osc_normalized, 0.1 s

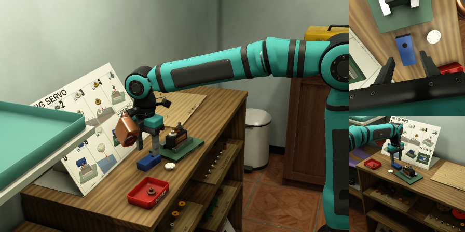R 658 -76 61, 0 0 -100, -90 45 0, 56. Camera 333 997 688, 19 -89 -42, -98 -19 -4

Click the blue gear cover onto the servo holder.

[0.000, -0.004, -0.088, 0.000, 0.000, 0.000, -0.01]
